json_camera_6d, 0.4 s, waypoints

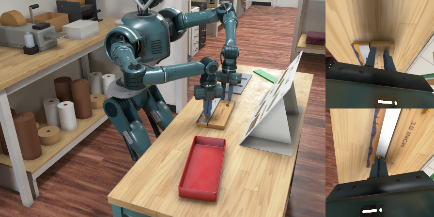R 188 16 1505, 3 89 46, 99 -8 9, 2. L 293 -50 1646, -5 96 28, 81 20 -55, 22. Base. Camera 760, -3 -89 -46
{"right": {"position": [0.188, 0.016, 1.505], "rotation": [-0.112, -0.454, 0.884, 0.993, -0.077, 0.086], "gripper": 0.002}, "left": {"position": [0.293, -0.050, 1.646], "rotation": [0.587, -0.195, 0.785, 0.808, 0.202, -0.554], "gripper": 0.022}, "base": [0.000, 0.000, 0.000]}

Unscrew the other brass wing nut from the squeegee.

{"right": {"position": [0.188, 0.017, 1.505], "rotation": [-0.817, -0.245, 0.521, 0.575, -0.394, 0.716], "gripper": 0.000}, "left": {"position": [0.293, -0.046, 1.649], "rotation": [0.590, -0.202, 0.782, 0.806, 0.205, -0.555], "gripper": 0.022}, "base": [0.000, 0.000, 0.000]}
